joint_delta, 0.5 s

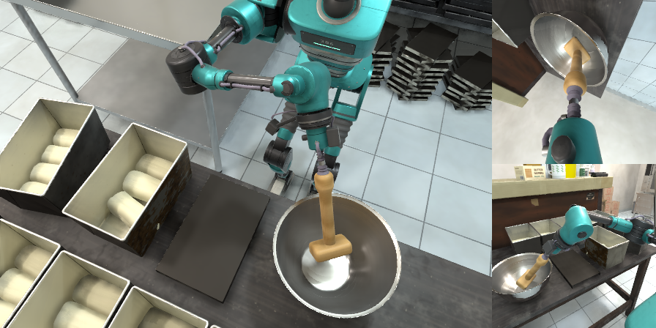R joints 118 16 -68 99 -117 77 157, 474 104 1000, 53 46 -71, -78 -6 -62, 0. Torso joints 356. Camera 850 111 1588, -48 -23 -85, -41 91 -2

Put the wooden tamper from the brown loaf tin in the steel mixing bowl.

R482503486525454489536500
